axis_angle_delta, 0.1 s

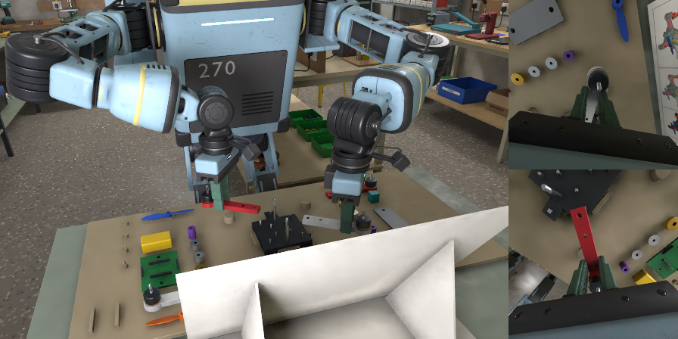R 381 -110 71, 0 0 -100, 82 -57 0, 19. L 536 104 70, 0 0 -100, 82 -57 0, 19. Base. Camera 1126 -220 525, -87 21 -45, 26 96 -4

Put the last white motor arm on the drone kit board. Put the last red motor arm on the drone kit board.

right position: -1.4 -5.8 0.0; rotation: 0.00 0.00 1.00 15.5; gripper: 0.9
left position: 1.4 5.9 0.2; rotation: 0.00 0.00 1.00 15.0; gripper: 0.9
base: 0.0 0.0 0.0
